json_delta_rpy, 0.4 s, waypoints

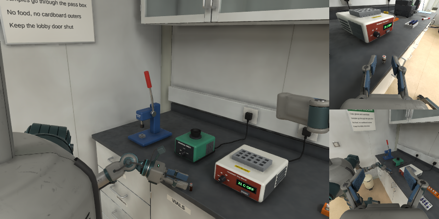R 375 -203 506, 2 99 -11, 100 -1 2, 96. L 463 302 41, 85 -43 -29, -45 -89 0, 40. Base. Camera 133 -375 573, 33 89 -31, 94 -34 1

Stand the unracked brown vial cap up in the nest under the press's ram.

{"right": {"position": {"x": -0.3, "y": -0.1, "z": 0.1}, "rotation": {"roll": 0.0, "pitch": -0.1, "yaw": 0.0}}, "left": {"position": {"x": 18.9, "y": -9.3, "z": -12.6}, "rotation": {"roll": 0.0, "pitch": 0.1, "yaw": 0.1}}, "base": {"forward": 0.0, "left": -0.2, "turn_left": 0.0}}
